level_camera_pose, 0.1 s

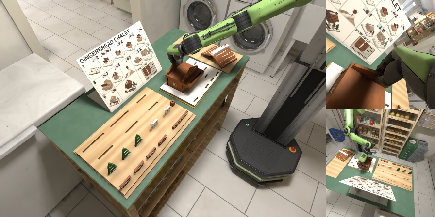R 57 701 872, 12 96 25, -73 -9 68, 3, tips 15 35 125, 24 52 126, 6 55 125, -10 43 56. Base. Camera 836, -1 78 62, 100 1 0
R514675468512596525427491568003t500500500i500500500m500500500r500500500 B500500500

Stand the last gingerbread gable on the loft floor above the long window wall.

R514676468512596525427491568000t503510497i498492497m500497499
